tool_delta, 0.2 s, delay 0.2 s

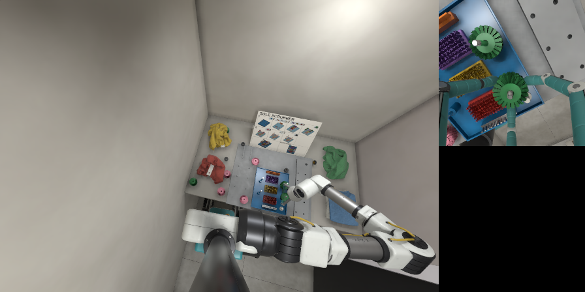R 412 1147 147, 0 100 0, 29 0 -96, 46, tips 0 -31 198, 25 14 198, -26 14 198. Base. Camera 2031, -1 91 40, 100 1 0

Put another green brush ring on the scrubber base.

R501500528500500500485t500526492i470478487m529478488 B500500500
